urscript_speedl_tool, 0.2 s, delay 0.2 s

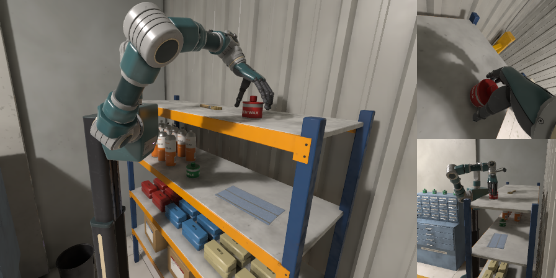R 153 44 690, 0 100 0, 87 0 -50, 96, tips 15 -9 124, 21 103 125, 4 103 125, -12 103 122, -28 101 104. Camera 1490, 1 24 97, 100 -3 0

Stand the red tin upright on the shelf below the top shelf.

speedl(in_tool([0.000, -0.002, -0.001, 0.00, 0.00, 0.00]), a=5)
rq_move(0)
set_thumb([0.000, 0.000, 0.000])
set_index([0.000, 0.000, 0.000])
set_middle([0.000, 0.000, 0.000])
set_ring([0.000, 0.000, 0.000])
set_little([0.000, 0.000, 0.000])
